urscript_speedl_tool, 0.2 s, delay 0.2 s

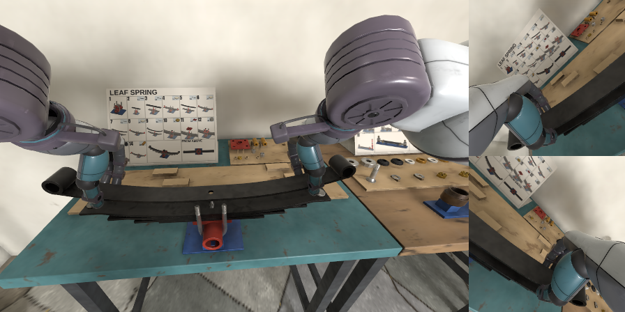R 162 249 322, 24 97 2, -8 0 100, 39, tips 21 25 153, 30 84 155, 6 84 154. L -264 248 285, -24 97 -1, 8 1 -100, 39, tips 21 -25 153, 29 -84 154, 6 -85 154. Base. Head -4 31. Camera 403, 0 52 86, 100 0 0

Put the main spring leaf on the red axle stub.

speedl(in_tool([0.008, -0.002, 0.031, 0.00, 0.00, 0.00]), a=5) # right
rq_move(203) # right
set_thumb([0.000, 0.000, 0.000]) # right
set_index([0.000, 0.000, 0.000]) # right
set_middle([0.000, 0.000, 0.000]) # right
speedl(in_tool([0.006, 0.001, 0.029, 0.00, 0.00, 0.00]), a=5) # left
rq_move(204) # left
set_thumb([0.000, 0.000, 0.000]) # left
set_index([0.000, 0.000, 0.000]) # left
set_middle([0.000, 0.000, 0.000]) # left
set_base([0.000, 0.000, 0.00])
set_head([0.00, 0.00])
